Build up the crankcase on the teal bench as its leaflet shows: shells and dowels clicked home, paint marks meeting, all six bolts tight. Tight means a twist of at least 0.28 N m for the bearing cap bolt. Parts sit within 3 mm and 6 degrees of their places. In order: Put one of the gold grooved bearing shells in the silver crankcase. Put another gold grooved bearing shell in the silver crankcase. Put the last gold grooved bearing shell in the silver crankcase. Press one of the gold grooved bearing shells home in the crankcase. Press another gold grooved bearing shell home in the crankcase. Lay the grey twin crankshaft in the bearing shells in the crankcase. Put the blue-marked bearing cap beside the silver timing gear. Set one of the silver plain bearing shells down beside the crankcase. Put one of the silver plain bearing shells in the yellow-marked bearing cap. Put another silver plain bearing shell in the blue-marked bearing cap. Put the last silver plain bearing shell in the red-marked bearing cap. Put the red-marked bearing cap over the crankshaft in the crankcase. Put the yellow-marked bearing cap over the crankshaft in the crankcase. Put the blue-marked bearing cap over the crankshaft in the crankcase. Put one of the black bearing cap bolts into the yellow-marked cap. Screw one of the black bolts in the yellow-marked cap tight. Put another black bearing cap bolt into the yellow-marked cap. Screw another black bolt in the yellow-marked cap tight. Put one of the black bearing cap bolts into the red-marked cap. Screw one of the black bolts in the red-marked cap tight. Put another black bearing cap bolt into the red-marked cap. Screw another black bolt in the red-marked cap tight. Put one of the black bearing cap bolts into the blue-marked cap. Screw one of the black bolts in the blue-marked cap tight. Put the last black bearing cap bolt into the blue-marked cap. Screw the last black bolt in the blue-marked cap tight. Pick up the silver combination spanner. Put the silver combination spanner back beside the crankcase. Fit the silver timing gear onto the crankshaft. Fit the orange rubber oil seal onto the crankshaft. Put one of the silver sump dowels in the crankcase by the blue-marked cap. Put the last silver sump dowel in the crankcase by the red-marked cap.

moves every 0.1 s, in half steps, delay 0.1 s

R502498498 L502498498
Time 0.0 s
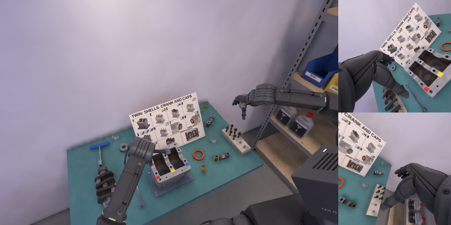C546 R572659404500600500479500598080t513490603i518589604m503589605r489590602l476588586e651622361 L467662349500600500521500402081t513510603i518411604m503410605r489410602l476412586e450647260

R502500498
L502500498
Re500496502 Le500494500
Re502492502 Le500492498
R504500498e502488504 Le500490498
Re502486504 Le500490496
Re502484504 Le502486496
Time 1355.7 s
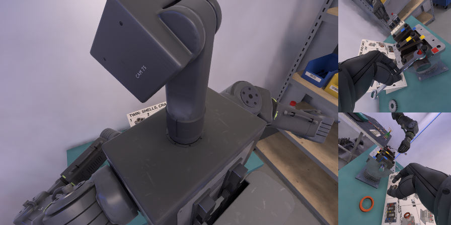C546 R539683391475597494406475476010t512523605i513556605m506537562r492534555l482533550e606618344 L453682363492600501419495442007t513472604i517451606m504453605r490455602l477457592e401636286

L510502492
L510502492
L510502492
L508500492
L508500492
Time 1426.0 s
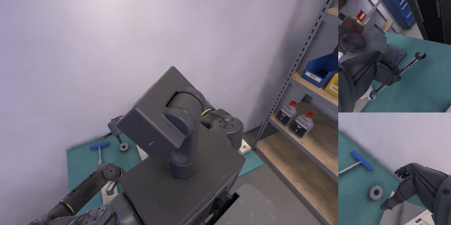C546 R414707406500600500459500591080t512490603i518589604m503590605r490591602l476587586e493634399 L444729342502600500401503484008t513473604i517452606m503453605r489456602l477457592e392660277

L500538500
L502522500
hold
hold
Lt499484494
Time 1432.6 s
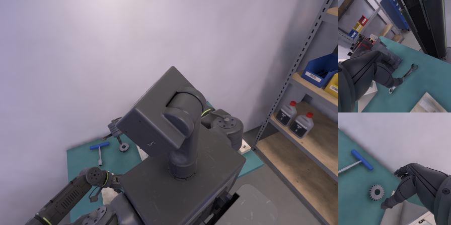C546 R413710406500600500459500591080t512492604i518587605m503587605r490587603l477584588e493635399 L436712330503600500401503485027t513481605i518441605m503441606r490441602l476439592e386649262

R502586508
R502588508500500500500
R502582504
R502570504e483540462
R502554504
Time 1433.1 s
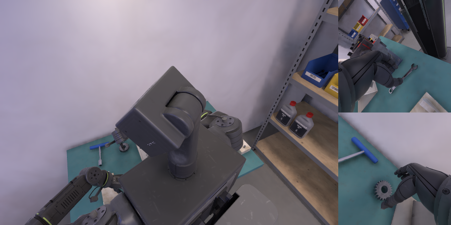C546 R413727408500600500459501591080t512492604i518586605m503587605r490587602l477583588e490646393 L436712330503600500401503485027t513481605i518441605m503441606r490441602l476439592e386649262

R504538502
R504522500
R504510500502500500500
R502502500
hold
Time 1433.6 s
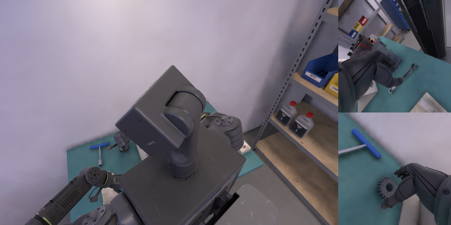C546 R413734408500600500459500591080t512492604i518586605m503587605r490587603l477584588e489650389 L436712330503600500401503485027t513481605i518441605m503441606r490441602l476439592e386649263

hold
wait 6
R504500500
R504506500
R504510500
R502512498
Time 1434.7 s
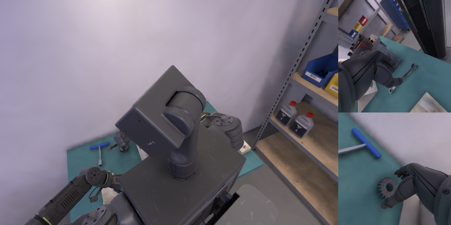C546 R413734408501600500459500591080t512492604i518586605m503587605r490587603l477585588e488651388 L436712330503600500401503485027t513481605i518441605m503441606r490441602l476439592e386649263

R502512498
R504512500
R504512500
R504514500
R502514500
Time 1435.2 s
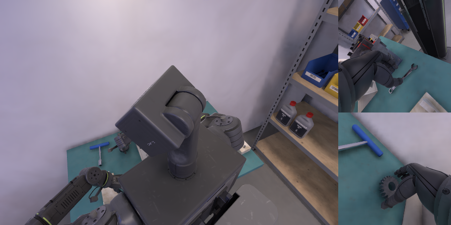C546 R413737408501600500459500591080t512492604i518586605m503587605r490587603l477585587e488653386 L436712330503600500401503485027t513481605i518441605m503441606r490441602l476439592e386649263

R502512498
R504508500
hold
R504500500
hold
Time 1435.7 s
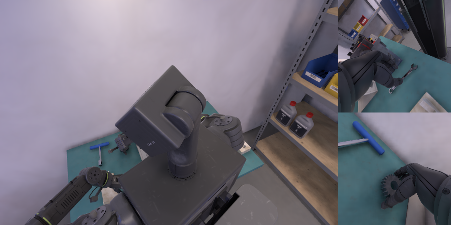C546 R413739408501600500459500591080t512492604i518586605m503587605r490587603l477585587e487655384 L436712330503600500401503485027t513481605i518441605m503441606r490441602l476439592e386649263

hold
Rt500507501i500495500m500495500r500496500l500496502
hold
Rt500506500i500496500m500495500r500496500l500496502
Rt500504500i500496500m500495500r500496500l500496502
Rt500504500i500495500m500495500r500496500l500496502
Rt500505500m500495500r500496500l500496502
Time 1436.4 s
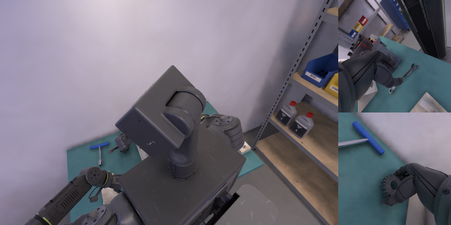C546 R413740408501600500459500591067t513500605i518580605m504581605r490581602l477580590e487655384 L436712330503600500401503485027t513481605i518441605m503441606r490441602l476439592e386649263

Ri500496500m500495500r500496500l500496501
Rt500504500i500499500m500499500r500496500l500495501
Rt500504500i500501500m500501500r500496500l500496500
Rt500507500i500496500m500498500r500494500l500501499
Rt501521498i500488500m500493500
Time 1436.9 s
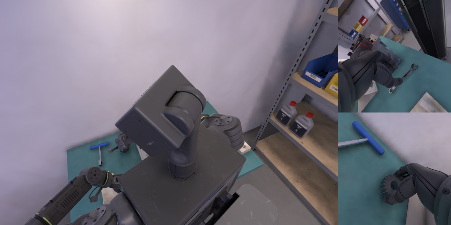C546 R413740408501600500459500591059t513505605i518577605m504577605r490575602l477569593e487655384 L436712330503600500401503485027t513481605i518441605m503441606r490441602l476439592e386649263

Rt503534493i499480499m500488499
Rt503537491i499479498m500488498
Rt503537490i499477497m500486498r500498500l499501499
Rt503537490m500485498r500497500l499500499
Rr500495499l499501499
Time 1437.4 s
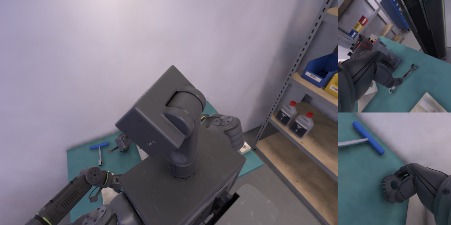C546 R413740408501600500459500591055t513508605i518575605m503576605r490571602l478569593e487655384 L436712330503600500401503485027t513481605i518441605m503441606r490441602l476439592e386649263

Rl499502498
hold
hold
hold
hold
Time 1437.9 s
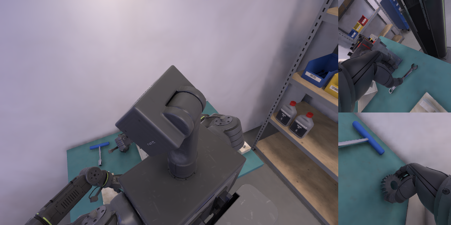C546 R413740408501600500459500591055t513508605i517575605m503576605r490569602l477569592e487655384 L436712330503600500401503485027t513481605i518441605m503441606r490441602l476439592e386649263

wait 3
R502492500t501537490m501486498r500495500 L502492500
R502480500e498480500 L502480500e498480504
R502462500e498464502 L502464500e498464504
R504444500e500448506 L504448500e498452504
R504434498e502442508 L504440498e500448502
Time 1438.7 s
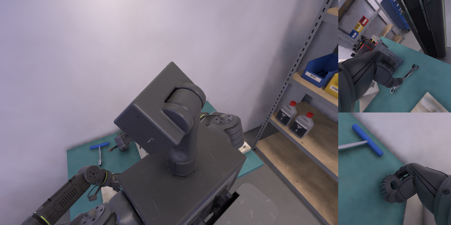C546 R413736408501600500459500591055t513508605i517575605m503575605r489569602l477570591e487652385 L435708330503600500401503484027t513481605i518441605m503441606r490441602l476439592e386646263

R504436500e502444506 L504442498e500448502
R504444498e500450500 L504448500e500452502
R502446498e500452498 L502450500e500452504
R502448498e500452496 L502452500e502452504
R502444500e500448498 L502446500e500450502
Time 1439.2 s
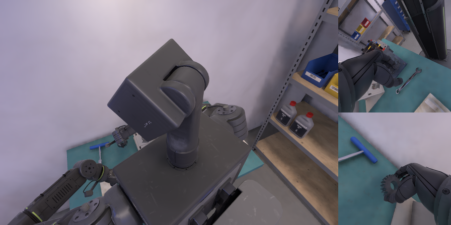C546 R413725408501600500459500591055t513508605i517575605m503575605r489569602l477570591e488641386 L435697330503600500401503485027t513481605i518441605m503441606r490441602l476439592e385636262

R504446500e498450498 L504448500e500450502
R504446500e498450498 L504448500e500450502
R504446498e500450498 L504448500e500450502
R504446498e498450498 L504448500e500450502
R504446498e498450498 L504450498e500452502
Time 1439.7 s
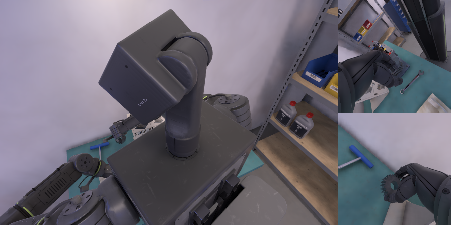C546 R413714408500600500459500591055t513508605i517575605m503575605r489569602l477570591e488631386 L435686330503600500401503484027t513481605i518441605m503441606r490441602l476439592e385625263

R504448500t500538490e498452496 L504452498e502452502
R502456500e496456488 L502460498e502454504
R502470500e496468486 L502472500e502466504
hold
R504492500
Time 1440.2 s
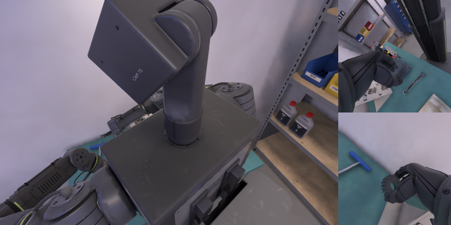C546 R413706408500600500459500591055t512508605i517574605m503576605r489569602l477570591e487621385 L435678330503600500401503484027t513481605i518441605m503441606r490441602l476439592e386616263

hold
hold
hold
hold
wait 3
R504476496
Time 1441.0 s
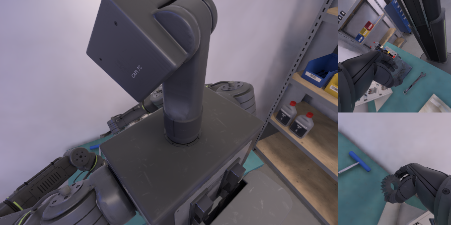C546 R413706408501600500459500591055t512508605i517574605m503576605r489569602l477570591e487620385 L435678330503600500401503485027t513481605i518441605m503441606r490441602l476439592e386615263

R504456490
R504426484
R505406478498500502500
R511392474496502502500e522434553
R521388473494502504500
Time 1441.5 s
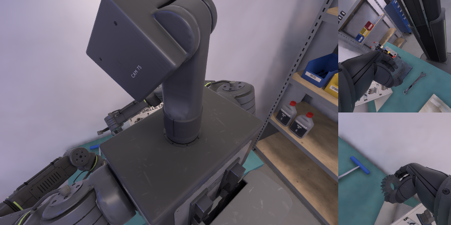C546 R413694406500600500459500591055t511508605i517574605m503576605r489569602l477570591e490615391 L435678330503600500401503485027t513481605i518441605m503441606r490441602l476439592e386615263

R537392471490504506500
R555400468486508508500
R571410470482510513500t503538490r501495499e574450558
R583418472480510515500e580444556
R593430477478512515500e588442551
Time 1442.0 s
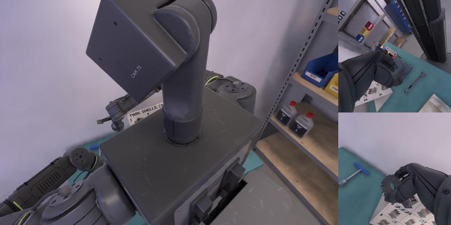C546 R420676400494600494463503593055t511508605i517574605m503576605r489569602l477570591e500603403 L435678330503600500401503484027t513481605i518441605m503441606r490441602l476439592e386615263

R604444483476512515500
R610460491476514517500e615470541
R616472497476512517500
R620480502476512517500
R622486504476512515500
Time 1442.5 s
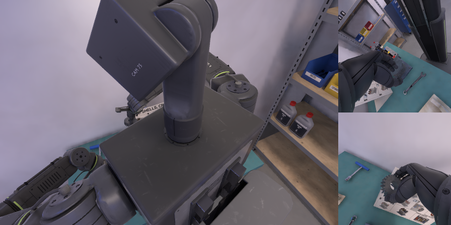C546 R443664397480596479470514594055t511508605i518574605m503576605r489569602l477570591e521595413 L435678330503600500401503485027t513481605i518441605m503441606r490441602l476439592e386615263

R622490506476514515500
R620492504478514517500
R620494504478512517500
R620496502478512517500
R620500498478512515500
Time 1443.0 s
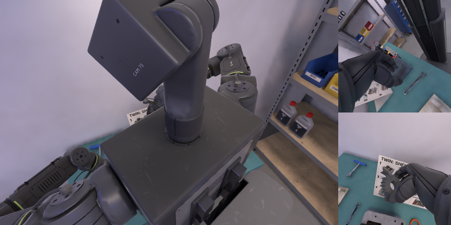C546 R467663398466588467476526594054t511508605i518574605m503576605r489569602l477570591e553595413 L436678330503600500401503484027t513481605i518441605m503441606r490441602l476439592e386615263

R618506495478512515500
R618512491480510515500t504538490
R618518489480510515500
R616520489482510515500
R616520487482512515500
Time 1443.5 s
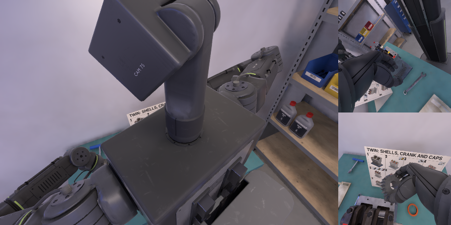C546 R490665397454578458480537591054t512508605i518574605m503575605r489569602l477570591e582592400 L436678330503600500401503484027t513481605i518441605m503441606r490441602l476439592e386615263

R616520487482512515500
R614522487482510513500
R604520489484510512500e556468426
R592518489486508510500
R572514492488506508500
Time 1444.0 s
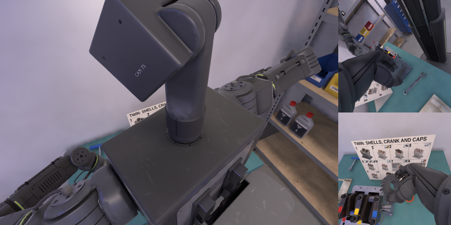C546 R513669395443568453483546587054t512508605i518574605m503575605r489569602l477570591e599585383 L436678330502600500401503485027t513481605i518441605m503441606r490441602l476439592e386615263

R550510495492504506500
R528506497
hold
hold
R502498496
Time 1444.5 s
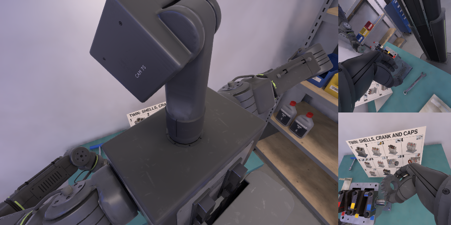C546 R521671394440563451483550585054t512508605i518574605m503575605r489569602l477570591e602580378 L436678330502600500401502485027t513481605i518441605m503441606r490441602l476439592e386615263

hold
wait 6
R500508500496504504500
R498522504492508508500
R498540504486510514500
R496552504481514519500
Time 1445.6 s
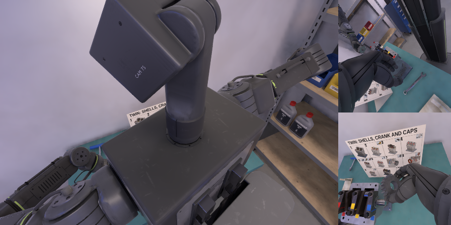C546 R521672394439562451484551585054t512508605i518574605m503575605r489569602l477570591e602581379 L436678330502600500401502485027t513481605i518441605m503441606r490441602l476439592e386615263

R496558498477516521500
R494558492475516523500
R495556482475514523500
R497552474475514521500
R501550470475514521500
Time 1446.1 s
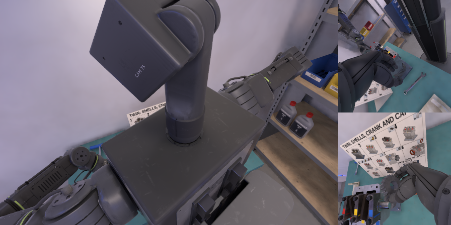C546 R519684394425543450483562577054t512508605i518574605m503575605r489569602l477570591e595589388 L436678331502600500401502485027t513481605i518441605m503441606r490441602l476439592e386615263

R503548466475514521500
R505546464473514521500
R507542460473516519500e482556503
R511540458473516519500
R513536454472516517500
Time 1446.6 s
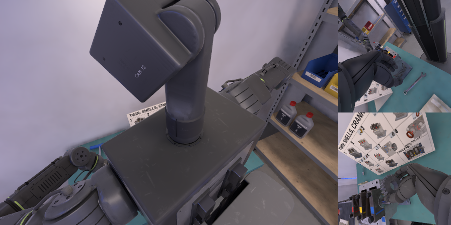C546 R520693388415521451480573566054t512508605i518574605m503575605r489569602l477570591e590600392 L436678330502600500401502484027t513481605i518441605m503441606r490441602l476439592e386615263

R515532458476514517500
R513526460478512515500
R511520468484510510500
R507512476488508506500
R506506486
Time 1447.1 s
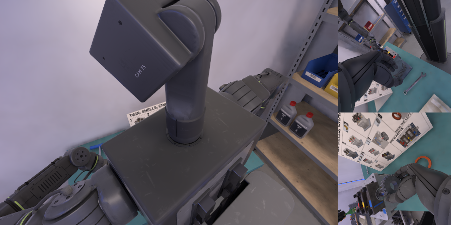C546 R522699381410504458477580556054t512508605i518574605m503575605r489569602l477570591e587610390 L436678330502600500401502484027t513481605i518441605m503441606r490441602l476439592e386615263

R504502492496502502500
hold
hold
hold
hold
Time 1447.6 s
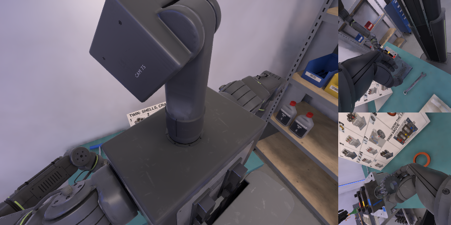C546 R523700379408500460477582552054t512508605i518574605m503575605r489569602l477570591e587612390 L436678330502600500401502485027t513481605i518441605m503441606r490441602l476439592e386615263

hold
R498498496
Rt505537490r501496500
hold
R498498496
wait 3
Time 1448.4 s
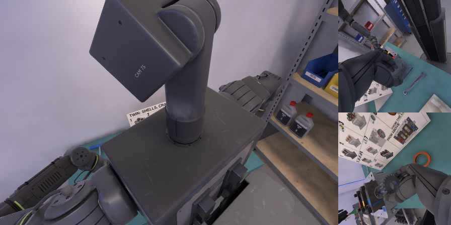C546 R522700379408500460477582552054t514508605i518575605m503575605r490569602l477570591e587612390 L436678330502600500401502485027t513481605i518441605m503441606r490441602l476439592e386615263

Rt502537490r500496500
hold
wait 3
R492496492
R482496489500498500500t501537490m502486498
R475496483
